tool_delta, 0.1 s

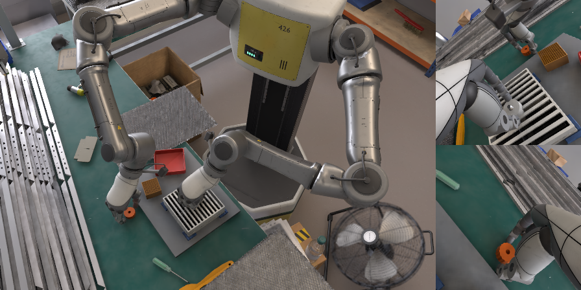R -242 1010 459, 0 100 0, -54 0 -84, 25, tips 14 22 134, 16 80 136, 7 47 80, -11 44 72. L -49 960 478, 1 100 0, 82 -1 57, 16, tips 15 -28 134, 17 -72 135, 7 -48 68, -11 -47 60. Base. Camera 1026, 2 82 58, 100 -2 0

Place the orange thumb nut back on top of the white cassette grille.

R500500500500500500501t500499500i499500500m499500500r500500500 L501500504500500500485t500482495i502517495m500501501r500501500 B500500500
